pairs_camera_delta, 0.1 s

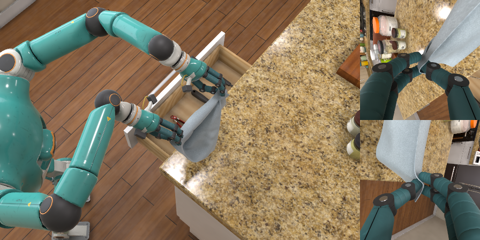R -11 54 1217, 75 42 51, 61 -15 -78, 0, tips 0 -5 147, 12 6 147, -12 6 148. L 122 -91 1286, 75 48 45, -61 26 75, 0, tips 0 7 146, 12 -6 147, -12 -2 147. Camera 1591, -1 -43 -90

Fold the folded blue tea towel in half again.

R: position x=+15 y=-2 z=-42 rotation rx=+0.3 ry=-1.4 rz=+0.7 grip=+1 thumb thumb_x=+0 thumb_y=+14 thumb_z=-7 index index_x=+0 index_y=-9 index_z=-4 middle middle_x=+0 middle_y=-11 middle_z=-5 | L: position x=+15 y=-4 z=-44 rotation rx=+0.4 ry=-1.4 rz=-0.5 thumb thumb_x=+0 thumb_y=-24 thumb_z=-14 index index_x=+0 index_y=+20 index_z=-10 middle middle_x=+0 middle_y=+19 middle_z=-10
